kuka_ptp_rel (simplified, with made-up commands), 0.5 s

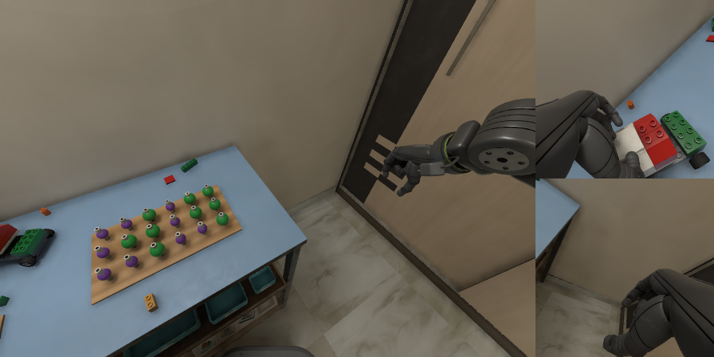R joints 87 81 -72 133 75 -75 44, 432 -269 205, 0 -1 -100, 99 17 -1, 26, tips 13 13 105, 13 66 105, 5 37 62, -8 33 56, -18 33 50. L joints 90 94 -97 52 127 -68 -34, 364 679 110, -4 -34 -94, -98 -16 11, 23, tips 14 -15 90, 13 -64 91, 5 -36 62, -9 -34 55, -18 -34 49. Torso joints 633. Base. Head 0 46. Camera 133 1 525, 70 0 -72, 0 -100 0

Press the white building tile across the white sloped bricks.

R: PTP_REL {A1 -0.01, A2 -0.05, A3 -0.01, A4 -0.05, A5 -0.02, A6 0.00, A7 -0.01}
R: GRIP(25.7)
L: PTP_REL {A1 -2.60, A2 8.89, A3 3.68, A4 21.29, A5 -18.88, A6 16.12, A7 10.17}
L: GRIP(8.6)
L: SET_thumb({thumb_x -1.0, thumb_y -1.4, thumb_z -0.8})
L: SET_index({index_x 0.3, index_y 7.0, index_z -0.8})
